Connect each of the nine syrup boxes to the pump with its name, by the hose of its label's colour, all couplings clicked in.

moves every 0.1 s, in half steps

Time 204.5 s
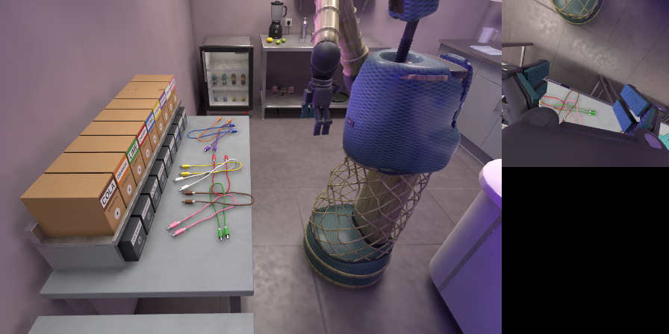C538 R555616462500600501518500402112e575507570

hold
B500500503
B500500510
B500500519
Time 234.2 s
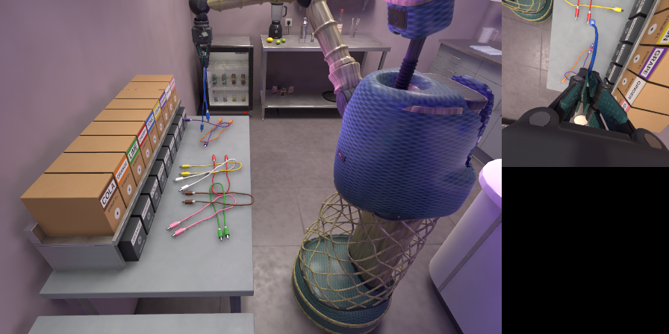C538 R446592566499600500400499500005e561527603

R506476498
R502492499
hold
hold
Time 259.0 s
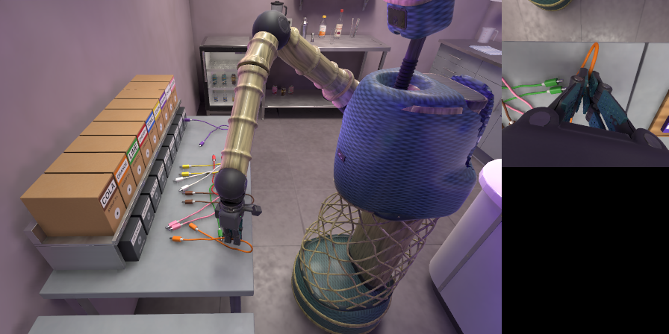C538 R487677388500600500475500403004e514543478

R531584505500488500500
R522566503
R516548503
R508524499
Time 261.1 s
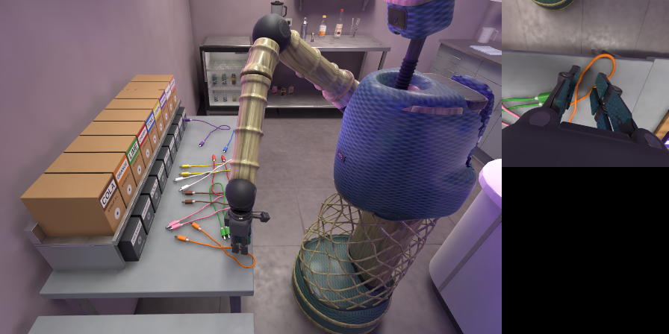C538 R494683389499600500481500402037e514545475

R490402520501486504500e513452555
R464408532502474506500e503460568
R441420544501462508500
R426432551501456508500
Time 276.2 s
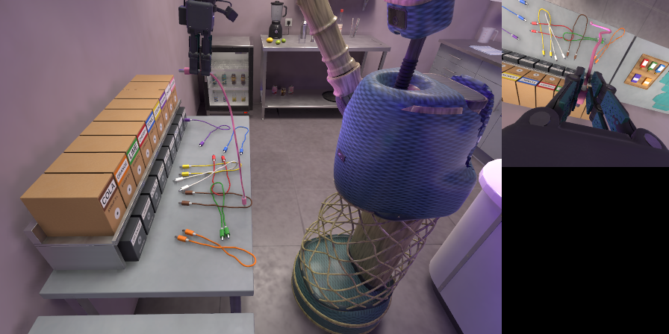C538 R467556429488599500503500400015e540509530

hold
hold
hold
hold
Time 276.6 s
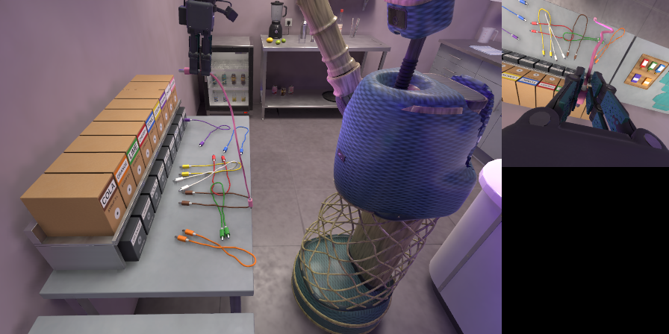C538 R467556429488599500503500400015e540509530

hold
hold
hold
hold
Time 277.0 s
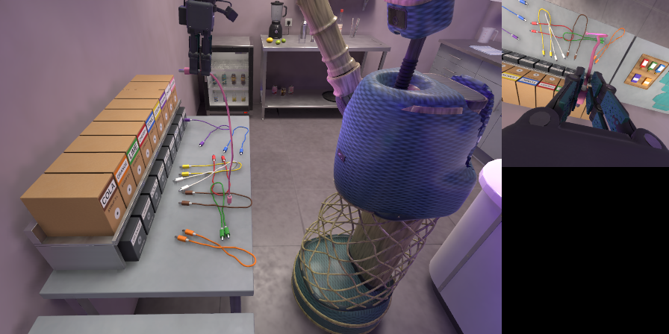C538 R467556429488599500503500400015e540509530

hold
hold
hold
hold
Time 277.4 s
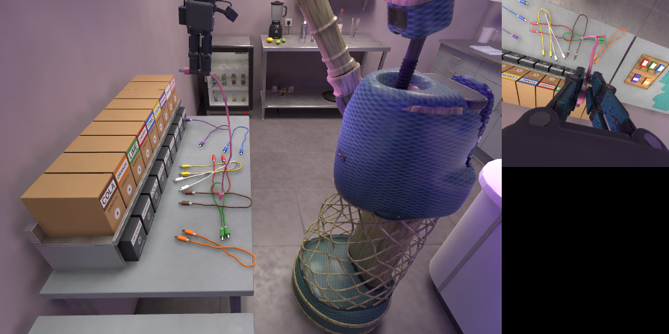C538 R467556429488599500503500400015e540509530

hold
hold
hold
hold
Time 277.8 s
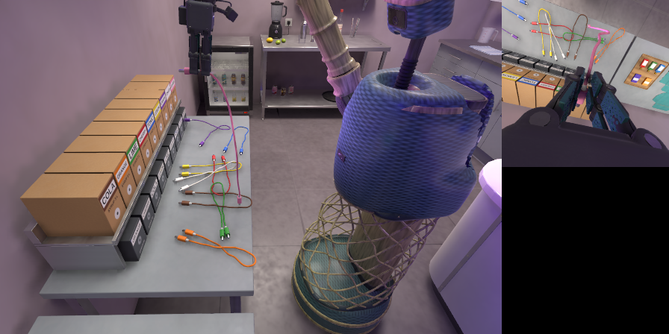C538 R467556429488599500503500400015e540509530

hold
hold
R499500504
R488500533
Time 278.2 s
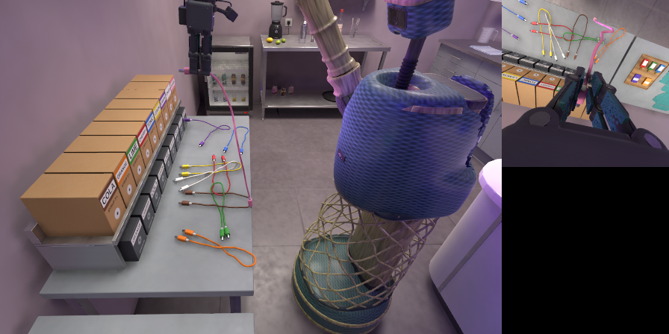C538 R467556429488599500503500400015e540509530

R476500569
R466498597e496510575
R460500613e495516583
R455502617500500500500e497516583
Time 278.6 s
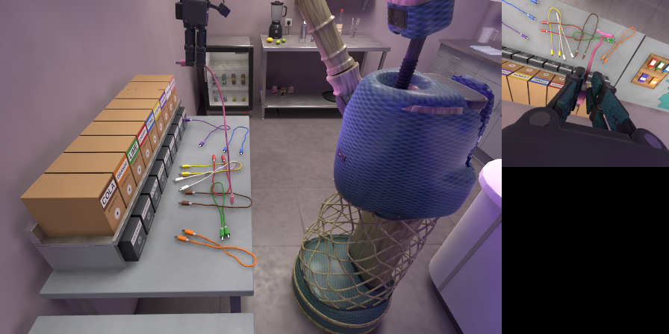C538 R460556449488599499503500400015e540511545

R457500615e500518578
R459498614e502520573
R457500615e501522569
R456500619e500522567
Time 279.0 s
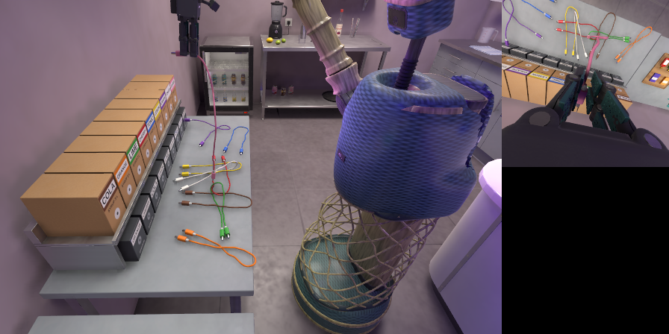C538 R450556475488599499503499400015e540516562

R458502618e502524565
R459508614e501528563
R459516614e500530559
R462532611e500532561
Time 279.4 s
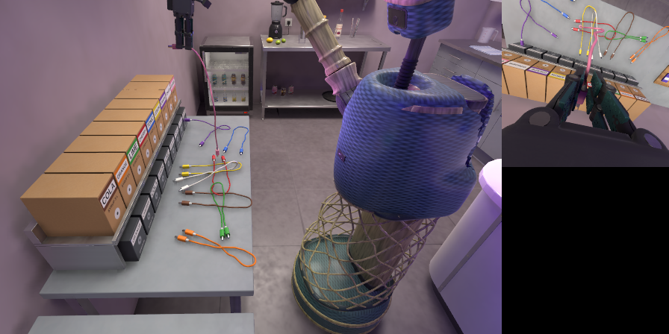C538 R441558501488599499503499400015e540522577

R464546606e500534561
R471566595e500538561
R480582584e503542562
R487586584e506544565
